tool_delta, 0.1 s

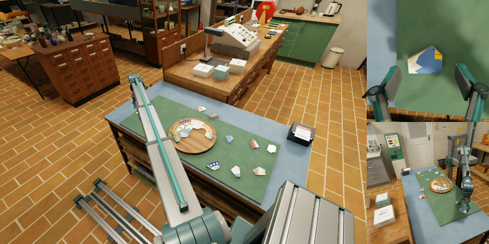R -302 740 951, 0 100 -1, 93 -1 -36, 79. Base. Camera 1601, 0 68 74, 100 0 0

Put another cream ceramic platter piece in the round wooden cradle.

R501495508500500500501 B500500500
